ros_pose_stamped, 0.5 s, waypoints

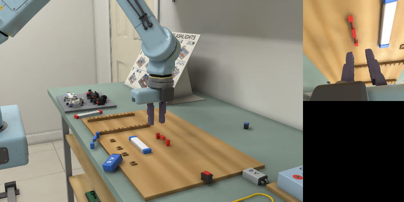R 517 -184 66, 0 1 -100, -100 -4 0, 22. Base. Camera 154 -877 333, 42 87 -27, 90 -44 0
pose: {position: {x: 0.5168, y: -0.1844, z: 0.0659}, orientation: {x: -0.721, y: 0.693, z: 0.003, w: 0.002}}
gripper: {position: 0.0220}
base: {forward: 0.0000, left: 0.0000, turn_left: 0.000}

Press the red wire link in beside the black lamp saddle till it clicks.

pose: {position: {x: 0.5189, y: -0.2150, z: 0.0532}, orientation: {x: -0.722, y: 0.692, z: 0.000, w: 0.001}}
base: {forward: 0.0000, left: 0.0004, turn_left: 0.000}
